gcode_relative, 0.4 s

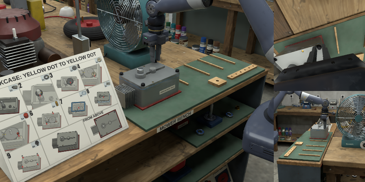R 633 -28 126, -1 0 -100, -24 -97 0, 20. Base. Camera -48 1046 653, 52 -71 -48, -81 -59 0

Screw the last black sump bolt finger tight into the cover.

G91 G1 X-1.4 Y0.5 Z-3.1 A0.0 B0.0 C0.0 S1.8
